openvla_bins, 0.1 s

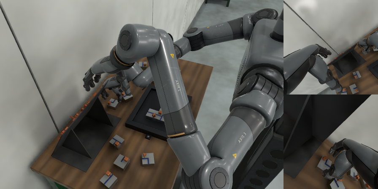R -144 16 1090, 1 71 70, -92 -26 29, 56, tips 17 10 124, 27 83 124, 6 83 125, -13 40 67. L -96 -24 682, 1 71 70, 91 28 -30, 96, tips 17 13 122, 29 -106 123, 6 -107 125, -18 -107 121. Base. Camera 836, -1 -71 -70

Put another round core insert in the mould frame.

128 128 128 128 128 128 149 128 128 128 128 128 128 128 128 128 128 128 128 128 128 128 128 128 128 255 128 128 128 128 128 128 128 128 128 128 128 128 128 128 128
